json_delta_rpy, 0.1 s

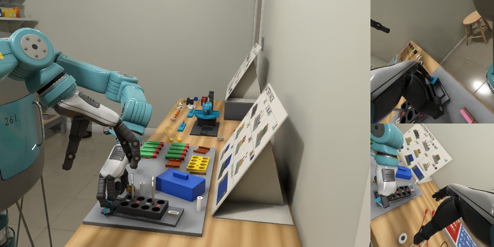R 437 -265 197, 0 0 -100, 97 25 0, 96, tips 15 -12 123, 21 106 124, 4 106 125. L 419 -115 30, 0 0 -100, 23 97 0, 33, tips 15 -14 109, 15 -80 111, 6 -43 74. Camera 611 -827 442, -3 96 -28, 100 4 2

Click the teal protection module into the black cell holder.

{"left": {"position": {"x": 0.0, "y": 0.2, "z": -3.5}}}
